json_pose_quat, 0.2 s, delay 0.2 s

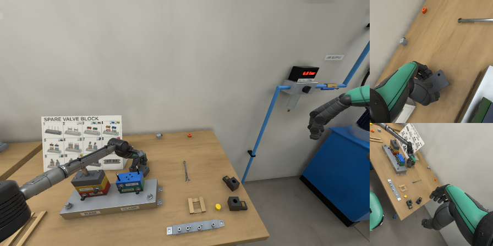R 269 -331 445, -1 0 -100, 87 50 -1, 62, tips 15 8 124, 21 85 125, 4 85 125, -13 85 122, -28 88 109. L 609 175 25, -18 9 -98, -86 47 20, 42, tips 16 -19 124, 21 -75 125, 4 -75 125, -12 -74 122, -27 -73 109. Base. Camera 115 -11 601, 85 -10 -52, -11 -99 1
{"right": {"position": [0.269, -0.331, 0.445], "rotation": [0.004, -0.500, -0.866, 0.001], "gripper": 0.062, "thumb": [0.015, 0.008, 0.124], "index": [0.021, 0.085, 0.125], "middle": [0.004, 0.085, 0.125], "ring": [-0.013, 0.085, 0.122], "little": [-0.028, 0.088, 0.109]}, "left": {"position": [0.609, 0.175, 0.025], "rotation": [0.054, 0.509, -0.854, -0.088], "gripper": 0.042, "thumb": [0.016, -0.019, 0.124], "index": [0.021, -0.075, 0.125], "middle": [0.004, -0.075, 0.125], "ring": [-0.012, -0.074, 0.122], "little": [-0.027, -0.073, 0.109]}, "base": [0.000, 0.000, 0.000]}

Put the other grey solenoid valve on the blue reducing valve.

{"right": {"ring": [-0.013, 0.086, 0.122]}, "left": {"position": [0.609, 0.175, 0.028], "rotation": [0.055, 0.510, -0.854, -0.089], "gripper": 0.026, "thumb": [0.018, -0.056, 0.111], "index": [0.020, -0.053, 0.120], "middle": [0.005, -0.061, 0.122], "ring": [-0.012, -0.069, 0.121], "little": [-0.027, -0.070, 0.109]}}
